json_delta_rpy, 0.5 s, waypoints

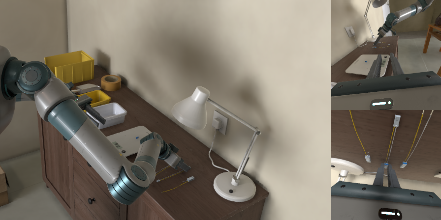R 361 -728 21, 50 -50 -71, 71 70 0, 13. L 468 -334 111, -49 -84 -23, -87 50 0, 30. Camera -1080 -758 1114, 86 8 -50, 14 -99 8

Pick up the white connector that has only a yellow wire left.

{"right": {"position": {"x": -0.8, "y": -0.1, "z": 5.0}, "rotation": {"roll": -0.4, "pitch": -0.3, "yaw": 0.0}, "grip": 0.23}, "left": {"position": {"x": 0.0, "y": -0.1, "z": 0.0}}}
